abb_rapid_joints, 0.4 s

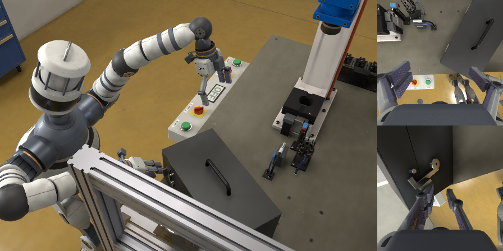R joints 147 27 59 123 -78 -21 127, 361 65 116, 25 67 -70, -47 -55 -69, 30. L joints 162 -10 -53 48 43 -100 -30, 467 299 351, 29 -1 -96, -4 -100 0, 120. Torso joints 418. Camera 826 -497 1138, -34 58 -74, 86 50 0
T_ROB_R: MoveAbsJ [147.5,26.8,59.5,122.5,-77.7,-21.0,127.3], vmax, fine, tool0;
T_ROB_R: g_MoveTo 29.6;
T_ROB_L: MoveAbsJ [162.4,-9.6,-52.9,47.5,42.9,-100.0,-30.3], vmax, fine, tool0;
T_ROB_L: g_MoveTo 119.7;
Set_torso [418.0];

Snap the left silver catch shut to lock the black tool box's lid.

T_ROB_R: MoveAbsJ [144.8,29.9,62.8,119.2,-71.2,-25.6,117.9], vmax, fine, tool0;
T_ROB_R: g_MoveTo 29.9;
T_ROB_L: MoveAbsJ [162.3,-9.6,-52.9,47.5,42.9,-100.0,-30.2], vmax, fine, tool0;
T_ROB_L: g_MoveTo 120.0;
